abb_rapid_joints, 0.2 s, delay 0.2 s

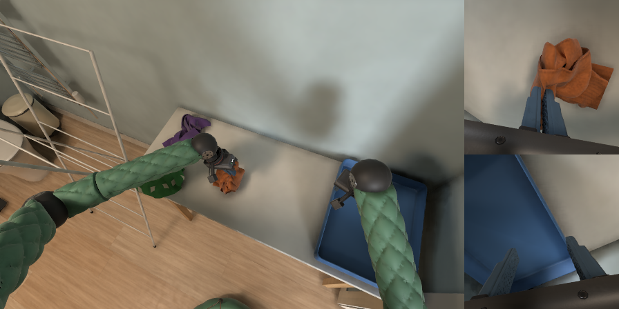R joints 24 26 -29 107 28 -107 50, 738 -210 186, 17 -5 -99, 28 96 0, 66. L joints 27 42 -47 104 57 -72 50, 699 195 88, 12 -34 -93, -12 93 -36, 5. Torso joints 933. Base. Camera 368 -44 953, 41 27 -87, 43 -90 -8
T_ROB_R: MoveAbsJ [24.2,25.6,-28.7,106.9,28.0,-106.9,49.7], vmax, fine, tool0;
T_ROB_R: g_MoveTo 65.7;
T_ROB_L: MoveAbsJ [26.6,42.1,-46.6,103.5,57.1,-72.5,49.6], vmax, fine, tool0;
T_ROB_L: g_MoveTo 4.8;
Set_torso [932.5];
Set_base [0.0,0.0,0.0];

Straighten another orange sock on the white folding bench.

T_ROB_R: MoveAbsJ [24.2,25.6,-28.7,106.8,27.9,-106.9,49.6], vmax, fine, tool0;
T_ROB_L: MoveAbsJ [20.3,45.3,-40.9,103.4,63.4,-63.0,48.6], vmax, fine, tool0;
T_ROB_L: g_MoveTo 0.0;
Set_base [0.0,-0.1,0.0];
